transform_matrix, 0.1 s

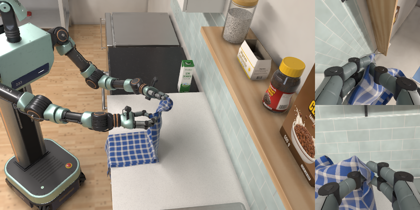R 829 123 1204, 71 71 0, 71 -71 0, 0, tips 0 -7 146, 12 6 148, -12 5 147. L 773 291 1180, 91 -25 34, -41 -72 55, 0, tips 0 7 146, 12 -3 148, -12 -4 146. Camera 1348 -702 2194, -38 62 -68, 80 59 9
right matrix: 0.003 0.708 0.706 0.829 0.004 -0.706 0.708 0.123 1.000 0.001 -0.005 1.204; gripper: 0.000; thumb: 0.000 -0.007 0.146; index: 0.012 0.006 0.148; middle: -0.012 0.005 0.147
left matrix: -0.104 -0.411 0.906 0.773 0.642 -0.723 -0.255 0.291 0.760 0.555 0.339 1.180; gripper: 0.000; thumb: 0.000 0.007 0.146; index: 0.012 -0.003 0.148; middle: -0.012 -0.004 0.146

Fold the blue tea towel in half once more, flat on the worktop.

right matrix: 0.004 0.731 0.683 0.827 0.004 -0.683 0.731 0.119 1.000 0.000 -0.006 1.195; thumb: 0.000 0.011 0.136; index: 0.012 -0.010 0.140; middle: -0.012 -0.010 0.140
left matrix: -0.110 -0.407 0.907 0.765 0.642 -0.726 -0.248 0.284 0.759 0.555 0.341 1.170; thumb: 0.000 -0.011 0.136; index: 0.012 0.012 0.140; middle: -0.012 0.008 0.140
